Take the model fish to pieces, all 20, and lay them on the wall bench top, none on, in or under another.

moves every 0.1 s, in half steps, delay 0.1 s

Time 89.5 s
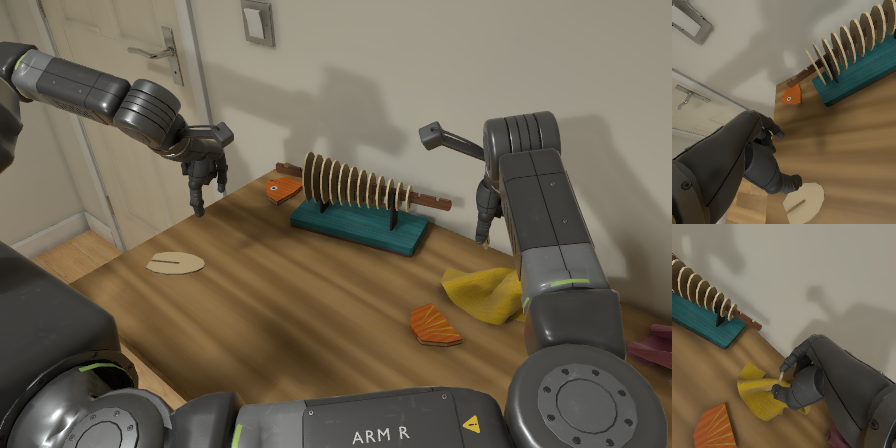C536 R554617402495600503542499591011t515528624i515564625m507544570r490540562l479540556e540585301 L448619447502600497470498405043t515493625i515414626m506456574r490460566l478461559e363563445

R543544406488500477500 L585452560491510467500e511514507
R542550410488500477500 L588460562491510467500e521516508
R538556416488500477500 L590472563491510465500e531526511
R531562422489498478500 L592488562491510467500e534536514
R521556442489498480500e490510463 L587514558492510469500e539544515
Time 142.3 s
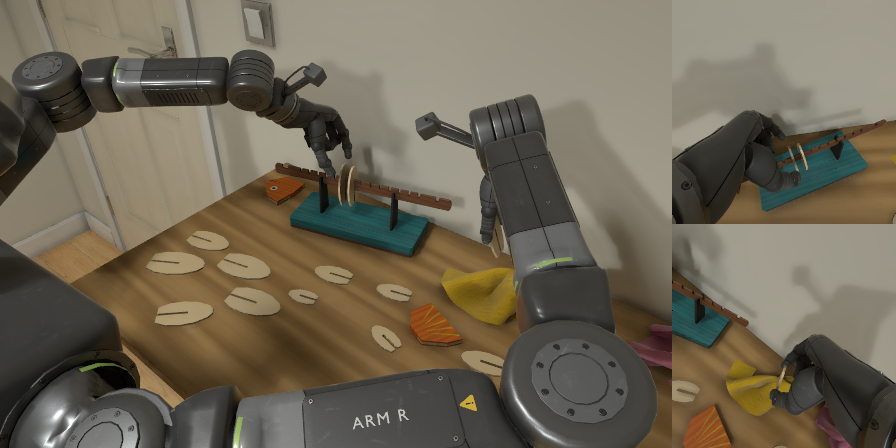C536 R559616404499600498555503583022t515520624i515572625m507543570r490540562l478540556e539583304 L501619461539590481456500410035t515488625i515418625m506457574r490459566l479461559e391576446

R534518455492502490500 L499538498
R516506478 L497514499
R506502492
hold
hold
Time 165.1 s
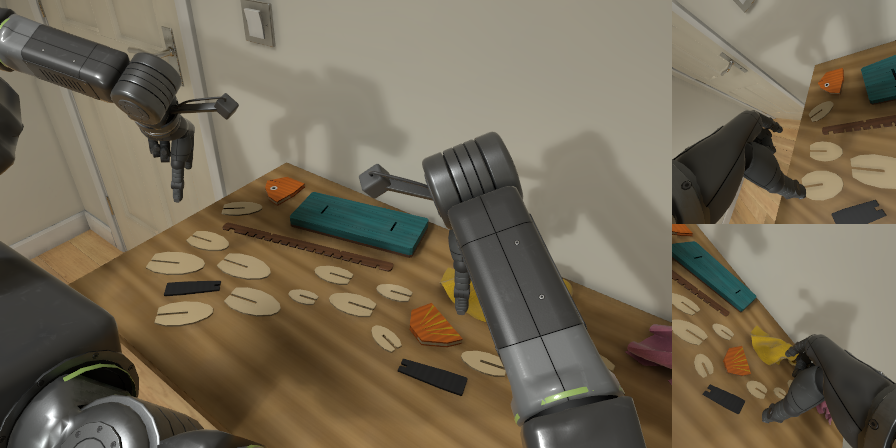C536 R540609376507600497542500591062t515494624i515599626m506543574r490540566l478539559e535584279 L431611448491600499507500400062t515506624i515401626m506457574r490460566l479461560e361548437

L487492530
hold
hold
hold
hold
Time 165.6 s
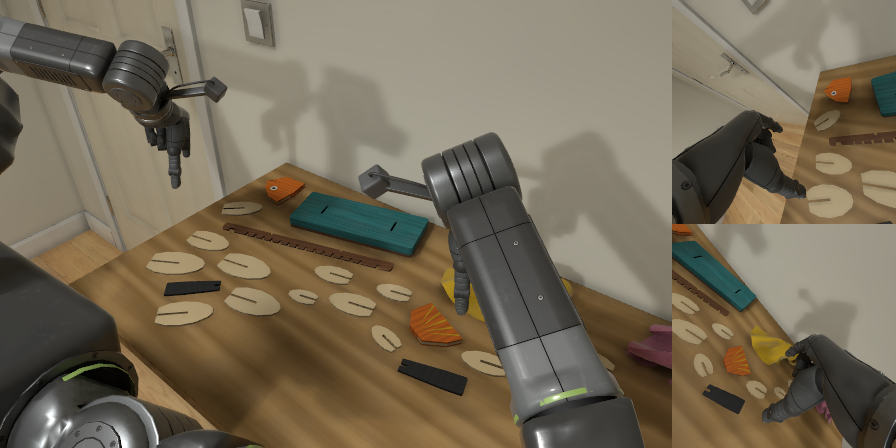C536 R540610375507600497542500591062t515494624i515599626m506543574r490540566l478539559e535584279 L430610452494600500507500400062t515506624i515401626m506457574r490460566l479461560e358550438

hold
hold
hold
hold
hold
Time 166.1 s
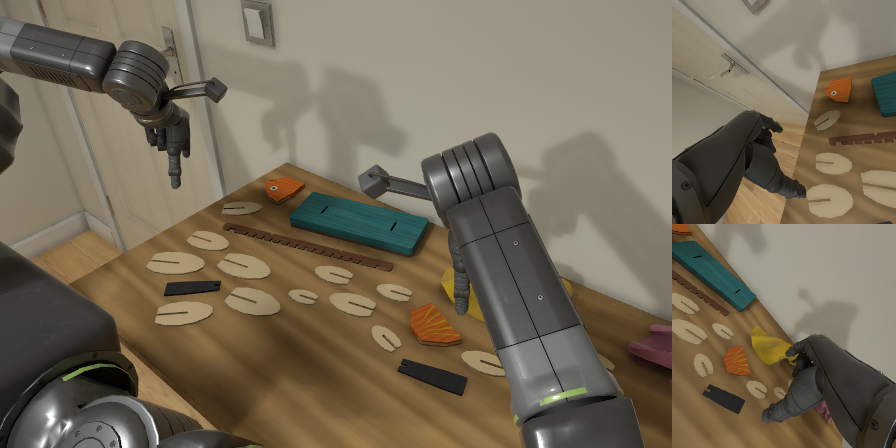C536 R540610375507600497542500591062t515494624i515599626m506543574r490540566l478539559e535584279 L430610452494600500507500400062t515506624i515401626m506457574r490460566l479461560e358550438

hold
hold
hold
hold
hold
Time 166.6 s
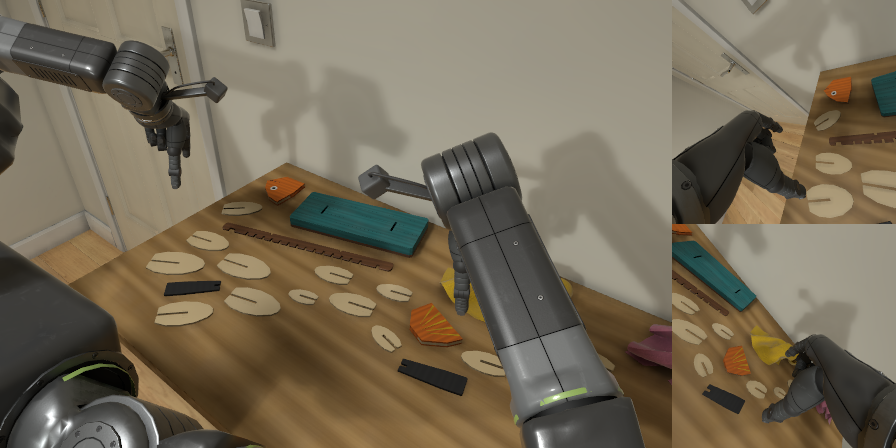C536 R540610375507600497542500591062t515494624i515599626m506543574r490540566l478539559e535584279 L430610452494600500507500400062t515506624i515401626m506457574r490460566l479461560e358550438

done
